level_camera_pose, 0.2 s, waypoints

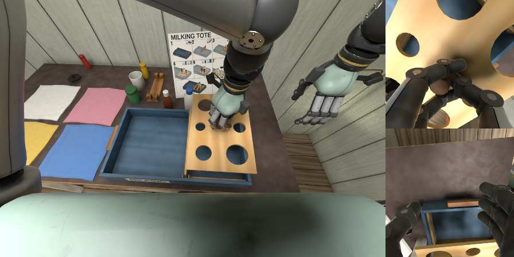R 337 324 276, 0 100 0, -6 0 -100, 79, tips 0 -49 145, 23 48 147, 0 48 147, -23 48 147. L 97 366 251, -2 100 0, 85 1 52, 11, tips 0 5 144, 23 11 139, 0 -24 148, -23 10 140. Base. Head 0 58. Camera 1367, 0 85 53, 100 0 0
R584581319500600500494500400079t500500500i500500500m500500500r500500500 L524591313498600500585501552011t500500500i500500500m500500500r500500500 B500500500 E500500

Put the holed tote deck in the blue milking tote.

R585581319500600500494500400080t500499500 L525595313496600498585505553000t500484491m500536482r500501499
